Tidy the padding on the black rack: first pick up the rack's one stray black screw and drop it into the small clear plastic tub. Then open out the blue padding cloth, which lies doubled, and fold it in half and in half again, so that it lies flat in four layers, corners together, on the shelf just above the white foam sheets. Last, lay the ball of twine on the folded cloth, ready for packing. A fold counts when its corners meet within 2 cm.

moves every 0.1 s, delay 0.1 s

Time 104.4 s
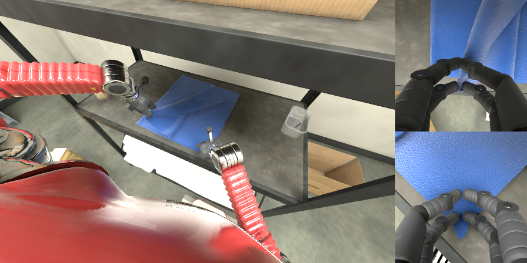C554 R509636329481579558595500531000t518496647i518510647m482508648r482490647e548622225 L444611362503593537590514458000t518504646i518495648m482491644r482508644e369538307 E525554

Ri500493499m500493499r500507499
Ri500492499m500493499r500507499
Ri500491498m500496498r500506498
Rt500511494i500485493m500485493r500514493
Rt500522487i500470482m500470481r500529482
Rt500532478i500458468m500458468r500541469
R500501499t500533476i500455464m500456464r500543466
Ri500455464
hold
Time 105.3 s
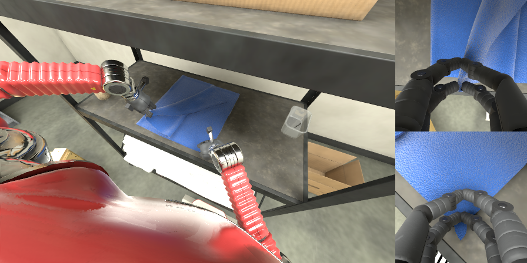C554 R509636329481579559595500531000t518499647i518507648m482504647r482495646e549622225 L444611362503593537590514458000t518504646i518495648m482491644r482508644e369538307 E525554

Rt501532477
hold
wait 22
R500492500499501500500t500531478i500456465m500457465r500541468
R500486499t500521486i500467477m500468477r500531479
R500488500500501500500t500502495i500489492m500492493r500509494e507499508
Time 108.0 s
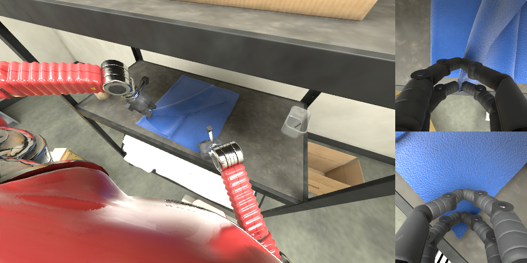C554 R509633329481579558595500531000t518498647i518507648m482504647r482495646e548622226 L444611362503593537590513458000t518504646i518495648m482491644r482508644e369538307 E525554

Rt500490500i500504499m500508499r500493500e518499510
Rt500492500i500503499m500506499r500495500e522499510
R500498499498503500500t500498501i500501501m500502501r500498501e511498509 L500499500
R499497500496509500500t500498501i500503501m500503501r500497501e494498507
R497497500497509501500t500495500i500505500m500505500r500495500e492498507
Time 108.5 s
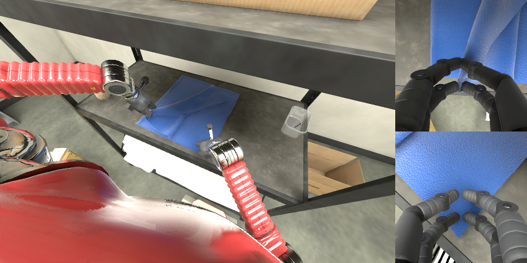C554 R509632329485581557597501524002t518491647i518509647m482510647r482491647e553621231 L444611362503593537590514458000t518504646i518495648m482491644r482508644e369538307 E525554

Rt500494500i500506500m500506500r500494500e506498508
R501498500499501500500e517497511
R501499500499502500500t500499500i500501500m500501500r500499500e516497512
R499498500497507500500t500497500i500503500m500503500r500497500e499498509
R497498499495511500500i500503500
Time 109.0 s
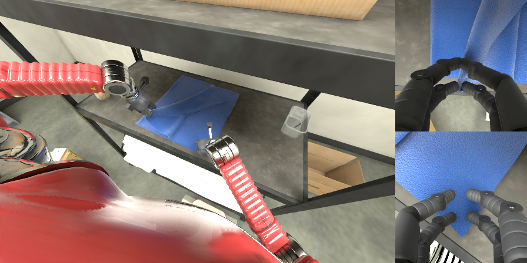C554 R509632329489583556599502516014t518485647i518515647m482515647r482485646e556620236 L444611362503593537590514458000t518504646i518495648m482491644r482508644e369538307 E525554

R498497499496509500500e495496509
Re512496511
Re519496512
R500499500498504501500t500498500i500503500m500503500r500497500e508496511
R498498500496510501500
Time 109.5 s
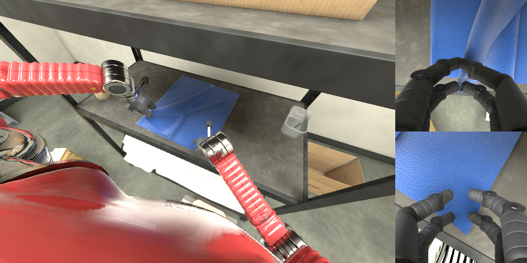C554 R509632329495585553600503506020t518482647i518518647m482518647r482482647e558618241 L444611362503593537590514458000t518504646i518495648m482491644r482508644e369538307 E525554

R497497500496510500500t500498500i500502500e489496509
R499498500498506500500e502496511
Re514495512
R501499499499501500500t500498500i500502500m500501500r500499500e513494512
R499498500496507500500m500502500r500498500e500494512
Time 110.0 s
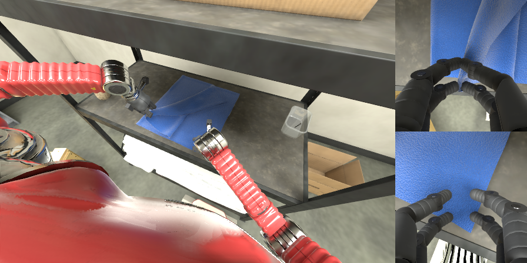C554 R508631329500587549600503495024t518480647i518520647m482520647r482480647e560615247 L444611362503593537590514458000t518504646i518495648m482491644r482508644e369538307 E525554

R498498500495512500500t500498500i500502500e493494514
R498498500496509500500e500493514
Re510493512
Re514493511
R500498500499504500500t500497500i500503500m500503500r500497500
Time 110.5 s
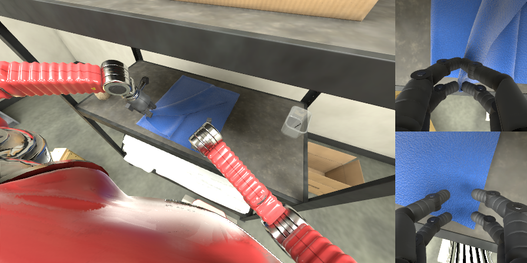C554 R508631329505589545599503483028t518478647i518522647m482522647r482478647e561612254 L444611362503593537590514458000t518504646i518495648m482491644r482508644e369538307 E525554

R498497500496510501500
R497498500495511501500t500498500
Re499495509
Re512492512
R501498500499502500500t500498500i500502500m500502500r500498500
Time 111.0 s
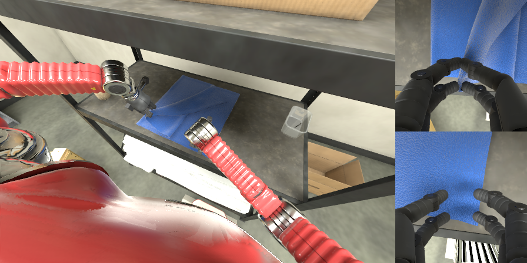C554 R508631329510591539596502472033t518476647i518525647m482525647r482475647e560609258 L444611362503593537590514458000t518504646i518495648m482491644r482508644e369538307 E525554

R499498500497508500500
R497498499495511500500
R499498499497507500500e497495508
Re510492511
R501499500e514491511
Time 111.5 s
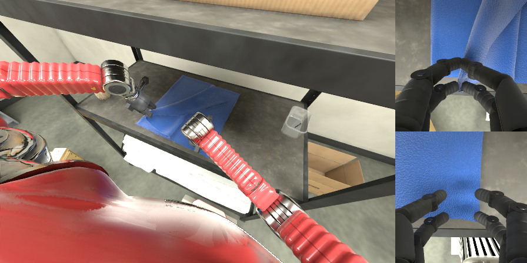C554 R508631329514593534592500461037t518474647i518526647m482526647r482474647e558607262 L444611362503593537590513458000t518504646i518495648m482491644r482508644e369538307 E525554

R499498500499502500500t500499500i500501500m500501500r500499500
R499498500497506500500
Rt500499500e490502498
R500499499499502501500r500499500
hold
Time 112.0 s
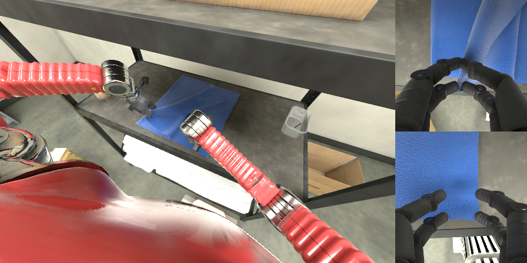C554 R507631329515594530590500456039t518473647i518527647m482527647r482473647e557606263 L444611362503593537590513458000t518504646i518495648m482491644r482508644e369538307 E525554

hold
hold
R498507501501501499500
R497514501502502499500
R497515500
R499511499
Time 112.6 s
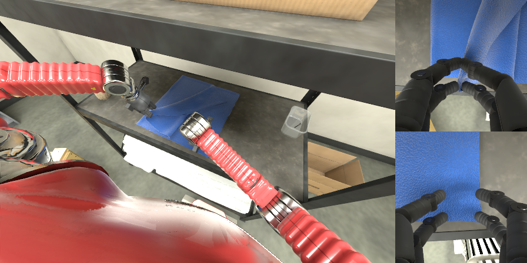C554 R507635329516594531589500454039t518473647i518527647m482527647r482472647e556607261 L444611362503593537590513458000t518504646i518495648m482491644r482508644e369538307 E525554

R500506499
hold
Rm500501500
hold
Rt500502500i500497500m500498500r500502500
Rt500506500i500494500m500495500r500505500
hold
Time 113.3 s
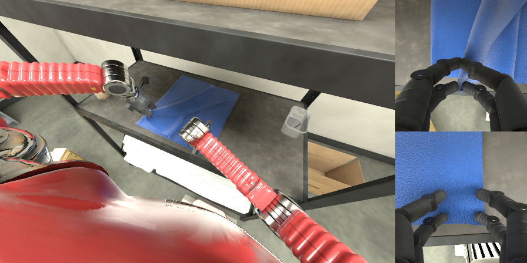C554 R506637329516594531589500454034t518475647i518525647m482526647r482473647e556608261 L444611362503593537590514458000t518504646i518495648m482491644r482508644e369538307 E525554

Rt500506500i500494500m500495500r500505500
Rt500506500i500494500m500495500r500505500
Rt500506500i500494500m500495500r500505500
Rt500506500i500494500m500495500r500505500
Rt500506500i500494500m500495500r500506500
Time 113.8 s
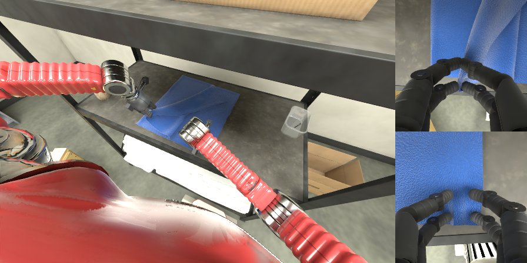C554 R506637329516594531589500454016t518484647i518517647m482519647r482479647e556608261 L444611362503593537590513458000t518504646i518495648m482491644r482508644e369538307 E525554

Rt500506500i500494500m500495500r500506500
Rt500506500i500494500m500495500r500506500
Rt500506500i500494500m500495500r500506500
Rt500506500i500494500m500495500r500506500
Rt500506500i500494500m500495500r500507500
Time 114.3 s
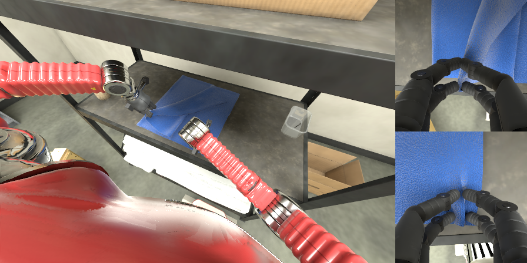C554 R506637329516594532589500454000t518493647i518508647m482513647r482485647e556608261 L444611362503593537590513458000t518504646i518495648m482491644r482508644e369538307 E525554

Rt500506500i500493499m500495500r500507499
Rt500506499i500492499m500495500r500507499
R501501500m500494500r500508499
Rm500494499r500503499
Rm500493499
Rt500515492i500477488m500481490r500520490
Rt500526484i500462475m500467479r500536479
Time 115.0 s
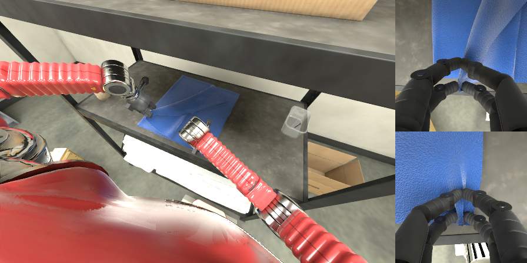C554 R506637329516594531589500454000t518496648i518506649m482507647r482488647e556608261 L444611362503593537590514458000t518504646i518495648m482491644r482508644e369538307 E525554

Rt500535475i500452460m500457466r500547466
Rt500533476i500453461m500458467r500546467
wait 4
Le500502500
hold
Le500500500
Le501499500
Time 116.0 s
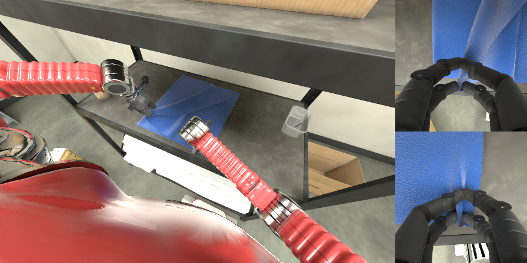C554 R506636329516594531589500454000t518498647i518506649m482507646r482489647e556608261 L444610362503593537590514458000t518504646i518495648m482491644r482508644e369538307 E525554

R501501499 Le501500500
Le500501500
Le500501500
Le500500500
Le501500500
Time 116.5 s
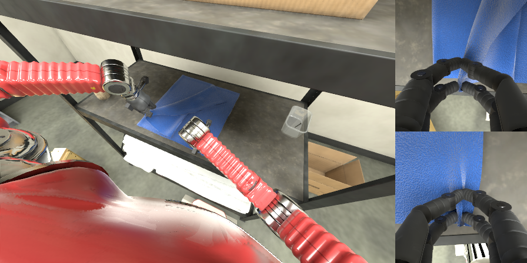C554 R506636329516594532589500454000t518498647i518506649m482507646r482489647e556608261 L444610362503593537590514458000t518504646i518495648m482491644r482508644e369538307 E525554

Le501500500
Le501501500
Rm500459468 Le501501500
Le501501500
Le501500500
